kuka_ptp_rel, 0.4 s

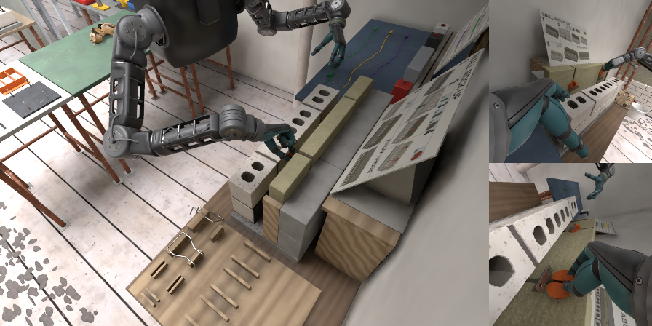R joints 36 40 -38 110 68 -57 -71, 566 -98 1023, 66 12 -74, -17 99 1, 1, tips 15 35 124, 16 57 125, 6 45 62, -10 43 56. L joints -29 34 45 122 103 -86 -5, 323 370 1040, -13 -70 -70, -96 27 -9, 96, tips 15 12 123, 21 -106 124, 4 -106 125, -13 -107 122. Torso joints 400. Base. Camera 905 -542 1672, -50 39 -78, 67 74 -6

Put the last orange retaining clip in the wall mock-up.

R: PTP_REL {A1 -1.64, A2 -0.21, A3 -0.75, A4 -1.04, A5 -0.66, A6 2.01, A7 -1.47}
R: GRIP(0.5)
